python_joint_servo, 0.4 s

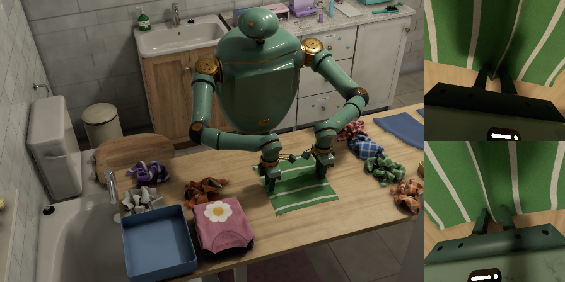R joints 80 25 -73 85 108 -116 5, 555 -122 14, 0 0 -100, 100 1 0, 27. L joints 82 21 -77 83 108 -114 6, 554 96 14, 0 0 -100, -100 0 0, 26. Torso joints 236. Base. Camera 1736 -585 1243, -77 16 -62, 26 96 -7
right.servo_j([1.392, 0.433, -1.276, 1.487, 1.880, -2.029, 0.086])
right.gripper.move(0.027)
left.servo_j([1.434, 0.372, -1.336, 1.449, 1.888, -1.989, 0.112])
left.gripper.move(0.026)
torso.move(0.236)
base.move(0.000, 0.000, 0.000)

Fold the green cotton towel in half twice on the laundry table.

right.servo_j([1.388, 0.434, -1.276, 1.488, 1.876, -2.025, 0.084])
right.gripper.move(0.021)
left.servo_j([1.434, 0.371, -1.336, 1.445, 1.887, -1.988, 0.109])
left.gripper.move(0.020)
